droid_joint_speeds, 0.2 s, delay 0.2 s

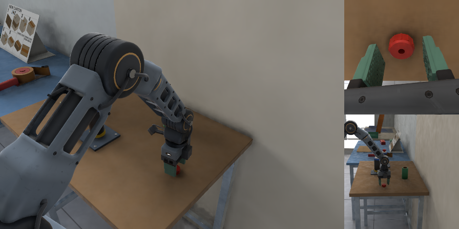R joints 5 46 96 0 38 -95, 542 -43 35, 0 0 -100, 100 0 0, 55. Torso joints 532. Base. Camera -12 -326 662, 72 39 -57, 49 -87 3

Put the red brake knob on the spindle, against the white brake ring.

[0.00, 0.04, -0.02, 0.00, -0.01, 0.00, 0.42, 0.000, 0.000, 0.000, 0.00]
